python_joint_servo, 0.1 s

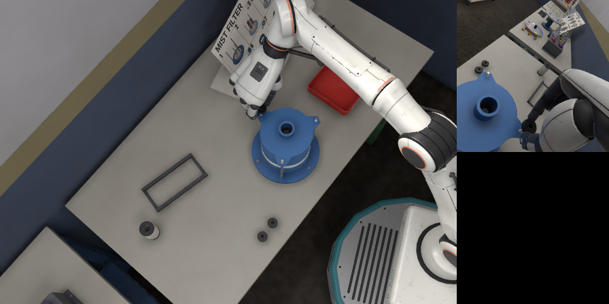R joints 31 35 58 1 111 -133, 654 -206 1077, 2 0 -100, 42 91 0, 10, tips 21 45 176, 22 90 178, 10 64 89, -14 61 79, -31 60 72. Torso joints 461. Camera 474 298 2308, 18 -27 -95, -95 -29 -9
arm.servo_j([0.546, 0.604, 1.018, 0.023, 1.930, -2.327])
arm.gripper.move(0.010)
arm.move_thumb(0.021, 0.045, 0.176)
arm.move_index(0.022, 0.090, 0.178)
arm.move_middle(0.010, 0.064, 0.089)
arm.move_ring(-0.014, 0.061, 0.079)
arm.move_little(-0.031, 0.060, 0.072)
torso.move(0.461)

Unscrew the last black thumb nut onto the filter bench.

arm.servo_j([0.545, 0.606, 1.005, 0.016, 1.942, -2.326])
arm.gripper.move(0.000)
arm.move_thumb(0.022, 0.059, 0.172)
arm.move_index(0.024, 0.076, 0.174)
arm.move_middle(0.009, 0.064, 0.089)
arm.move_ring(-0.015, 0.061, 0.080)
arm.move_little(-0.030, 0.060, 0.072)
